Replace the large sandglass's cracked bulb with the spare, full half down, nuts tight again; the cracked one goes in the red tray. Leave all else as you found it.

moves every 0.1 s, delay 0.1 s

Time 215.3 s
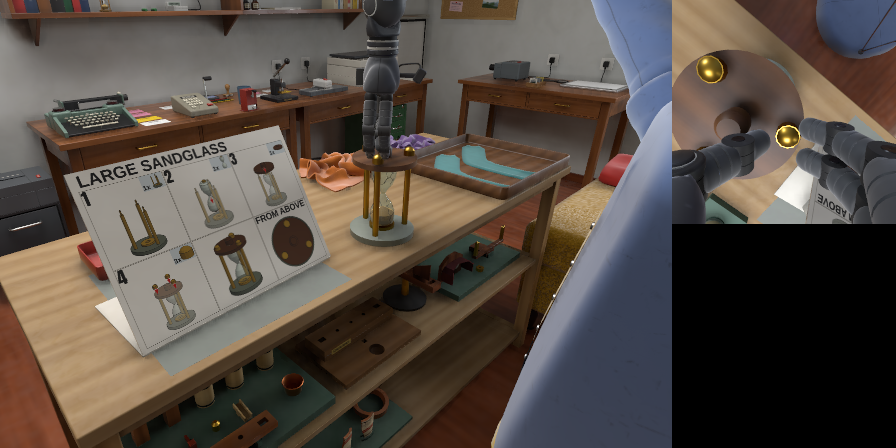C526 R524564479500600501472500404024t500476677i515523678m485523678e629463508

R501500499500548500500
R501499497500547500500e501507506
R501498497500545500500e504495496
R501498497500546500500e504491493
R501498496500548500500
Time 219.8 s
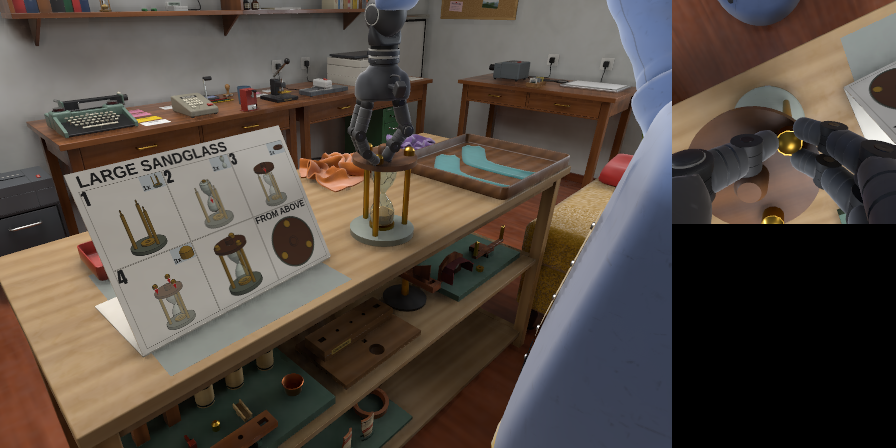C526 R525568478500600500406500466011t500484676i515517678m485517678e631456502

R499498500500463500500e500495495
R499498499500464500500e499503504
R499499499501464500500e498509510
R499499499500463500500
R499498498500463500500
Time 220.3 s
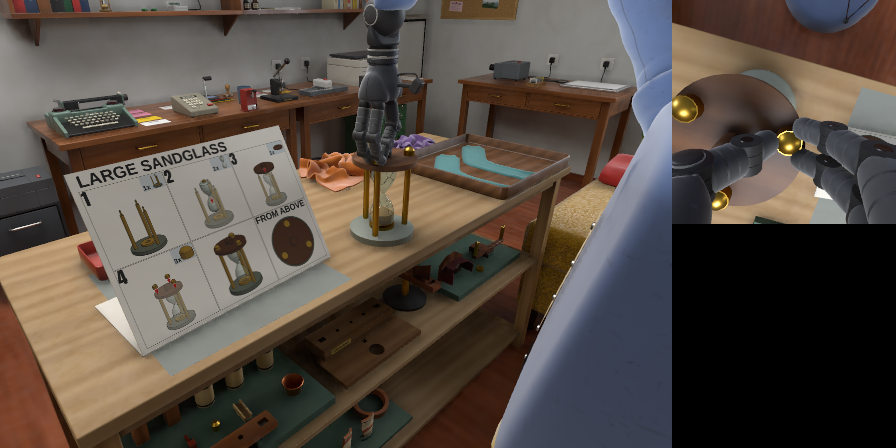C526 R525568479500600500448500415011t500484676i515517678m485517678e631456502

R499498498500463500500e501495495
R499498499501463500500
R499498498501463500500
R499498498500464500500e500508508
R499498498500464500500
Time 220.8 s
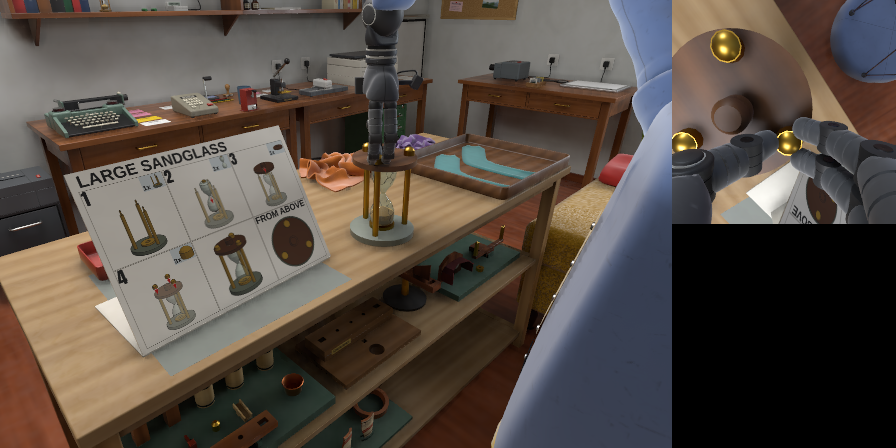C526 R524568479500600500515500401011t500484676i515517678m485517678e630453499

R499498498500463500500
R500498497500463500500
R500498498500463500500
R500498498500463500500e501495495
R500498497500463500500e499502503
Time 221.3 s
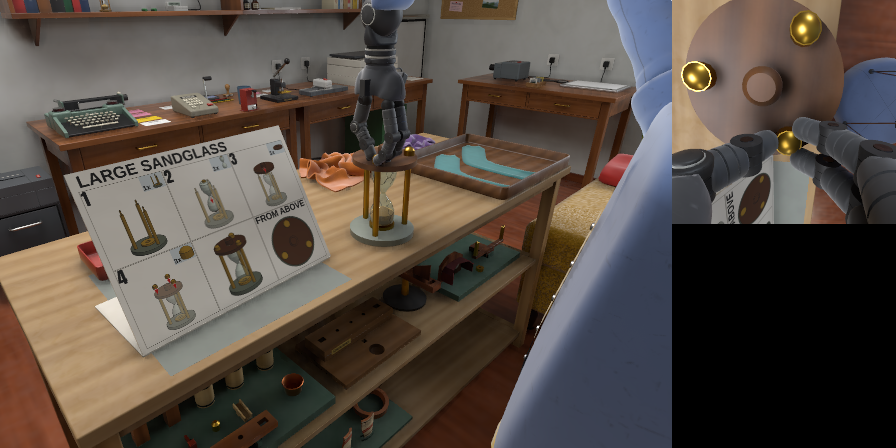C526 R523568479500600500574500433011t500483676i515517678m485517678e630454500

R500498497500464500500e499509509
R500499498500464500500
R500498498500463500500
R501498497500463500500
R501498498500463500500e501494495
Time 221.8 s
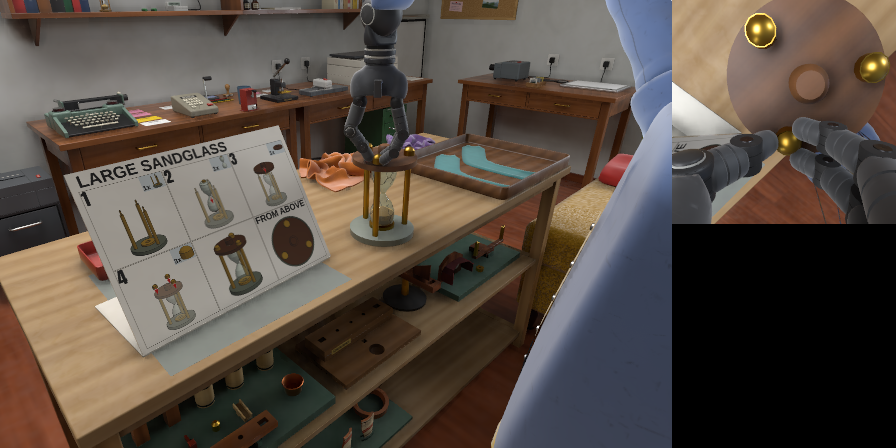C526 R523568478500600500600500494011t500483676i515517678m485517678e629455500

R501498498500463500500
R501498497500464500500e500507507
R501498497500464500500
R501497498500463500500
R501497497501463500500
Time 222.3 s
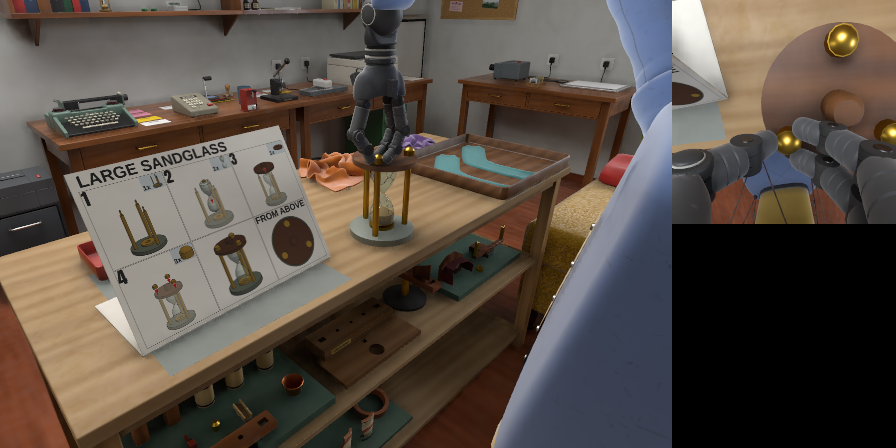C526 R523568478500600499581501559011t500483676i515516678m485517678e630455500

R501498498500464500500
R501498498500463500500
R501497498500463500500e501508509
R501497498500463500500
R501498499500464500500
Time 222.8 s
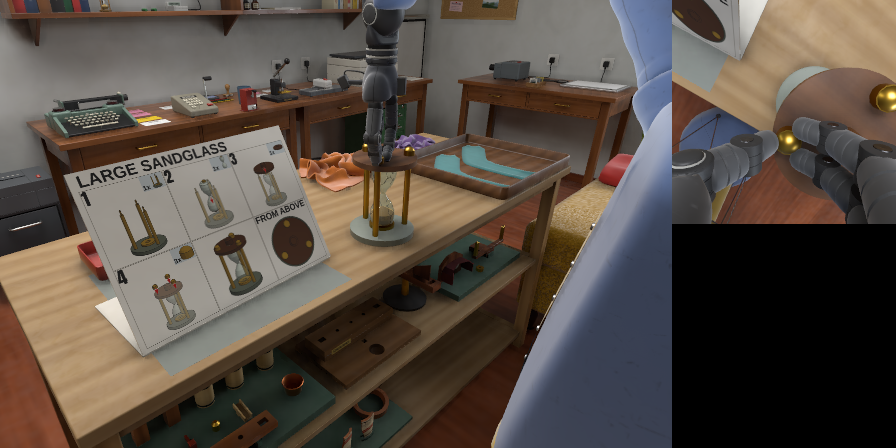C526 R524567477500600500525500597011t500484676i515517678m485517678e630454500

R501497498500464500500
R501497499500468500500
R501497499500475500500e502496496
R501497499500485500500
hold
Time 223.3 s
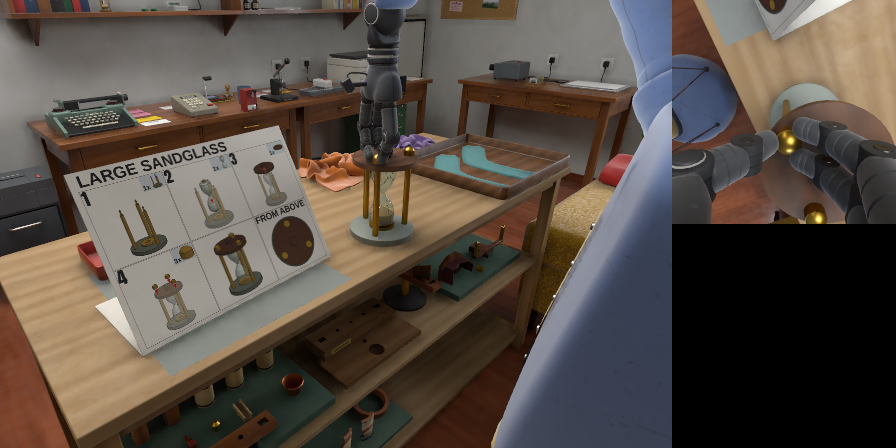C526 R524567477500600499466501594011t500484676i515517678m485517678e631453499

R500497499501499500500
hold
Rt500512495
R500498499500500500500t500506498i500495498m500495498
Rt500499500i500501500m500501500
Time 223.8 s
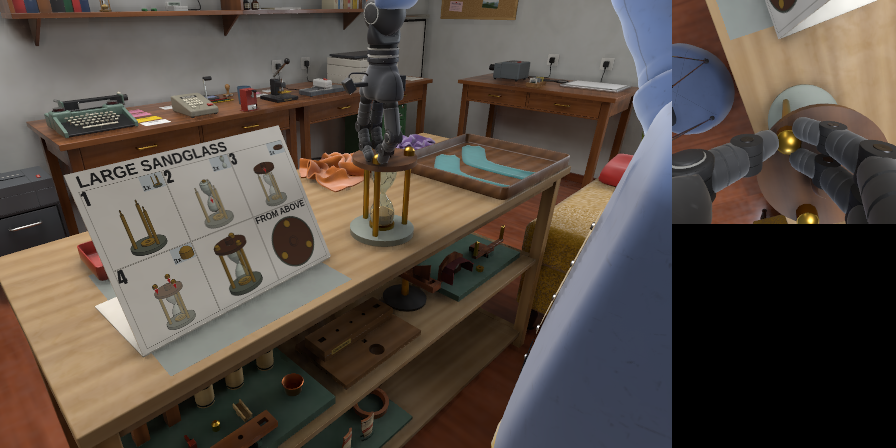C526 R524567477500600500461500592011t500484676i515517678m485517678e631453498

Rt500498500i500502500m500502500
Rt500497500i500503500m500503500
R500498498t500497500i500504500m500504500
Rt500497500
hold
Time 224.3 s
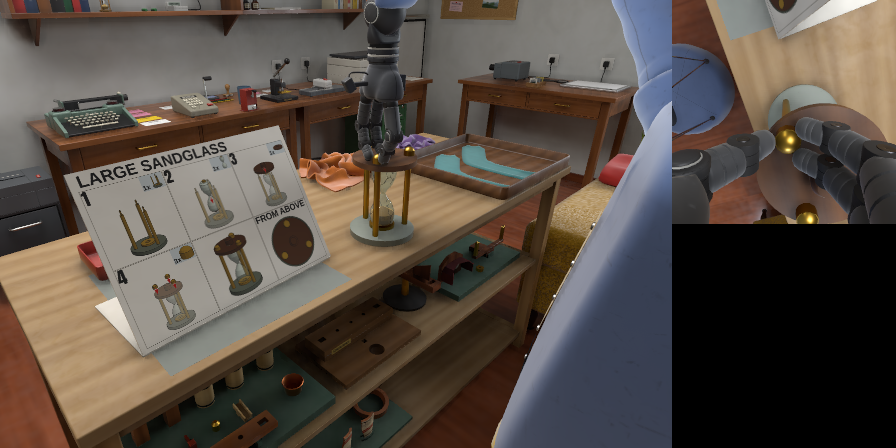C526 R524567477500600500461500592018t500480676i515520678m485520678e631453498

Rt500498500
Rt500498500m500501500
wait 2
R500498498
R500496498
R500493499
R500492499500507500500
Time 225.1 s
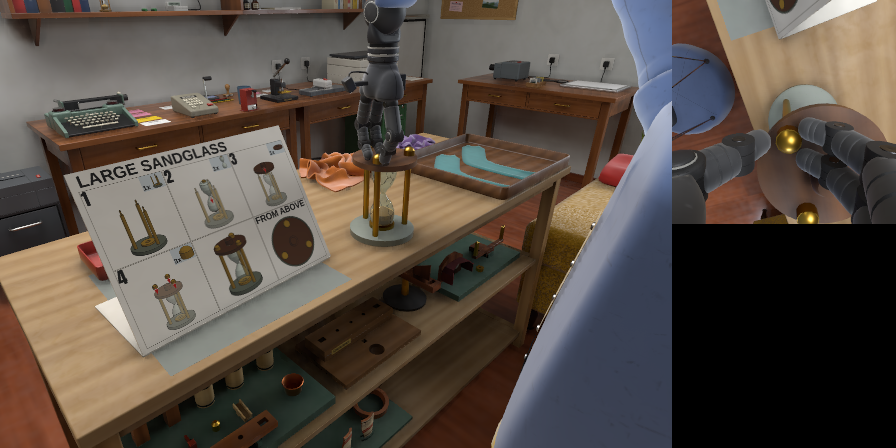C526 R524567477500600500461500592024t500476676i515522678m485522678e631452498

R499492498500517500500
R499495498500529500500
R498498498500541500500e498506506
R498499499500547500500
R498498499500548500500
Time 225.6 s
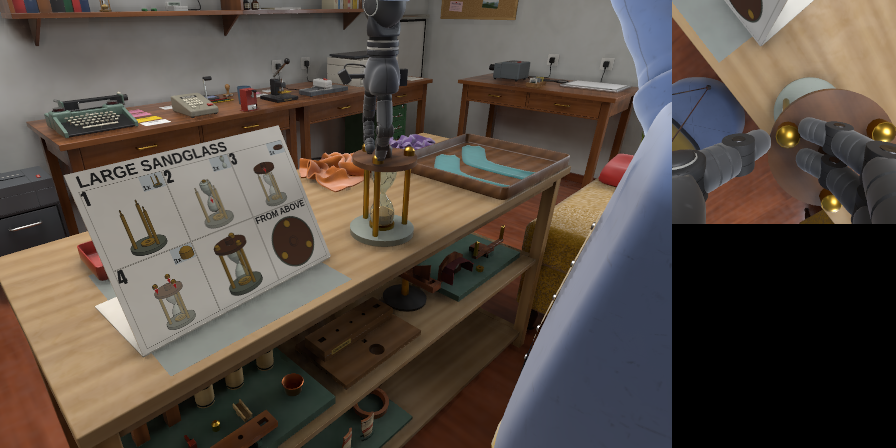C526 R524564477500600500501500600024t500476676i515522678m485522678e631454499

R499499499500549500500e497508508
R499500500500549500500
R499499499500549500500
R499499500500549500500e498508508
R499499500500549500500
